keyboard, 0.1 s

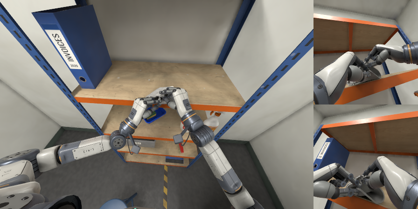R 22 300 336, -65 31 70, 4 -90 43, 0, tips 7 37 123, 17 50 125, 7 45 63, -10 43 56, -22 41 51. L 8 336 315, 78 21 59, -1 94 -33, 0, tips 15 -39 126, 18 -53 126, 6 -45 63, -10 -43 56, -22 -42 51. Camera 1666, 0 74 67, 100 0 0

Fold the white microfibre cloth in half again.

R> f3 s3 i2 L> f4 s2 i2
